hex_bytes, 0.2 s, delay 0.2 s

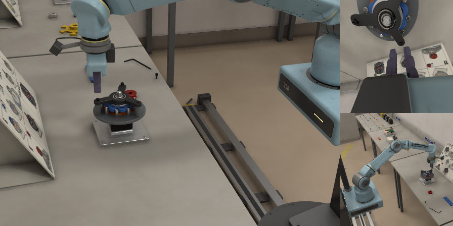R -157 602 1193, 0 100 0, 14 0 -99, 15. Base. Camera 743, 1 49 87, 100 -2 0

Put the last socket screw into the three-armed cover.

80A7E180080080079AC9E800800800
